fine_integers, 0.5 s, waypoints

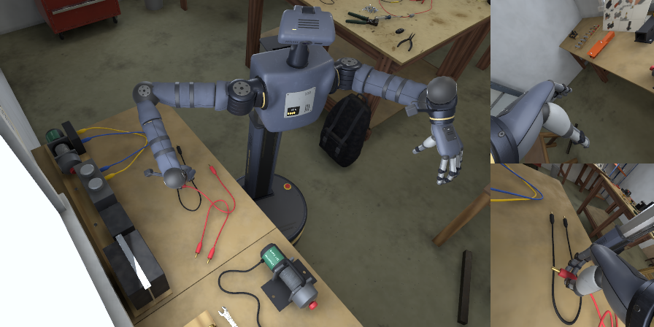R 141 -493 67, -3 -4 -100, -86 50 0, 11, tips 14 33 124, 23 58 126, 6 59 125, -10 43 56, -22 42 51. L 587 170 460, 0 0 -100, -100 0 0, 96, tips 15 12 123, 21 -106 124, 4 -106 125, -13 -107 122, -28 -104 102. Base. Camera 962 -593 1248, -56 26 -79, 36 93 5
14067,-49343,6653,15415,-26856,373,1099,1436,3253,12414,2321,5775,12554,579,5929,12496,-994,4334,5578,-2166,4157,5133,58651,17027,46045,22218,-22204,-2,9600,1502,1199,12308,2111,-10565,12424,401,-10618,12530,-1255,-10691,12154,-2815,-10436,10223,0,0,0

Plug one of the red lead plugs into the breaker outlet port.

16172,-59864,6544,22509,-21424,607,0,1731,4849,11914,2163,4811,12217,556,5356,12245,-1008,4366,5555,-2126,4155,5133,58625,17027,46061,22215,-22207,-2,9600,1501,1196,12309,2111,-10564,12424,401,-10617,12530,-1256,-10692,12153,-2815,-10435,10223,0,0,2
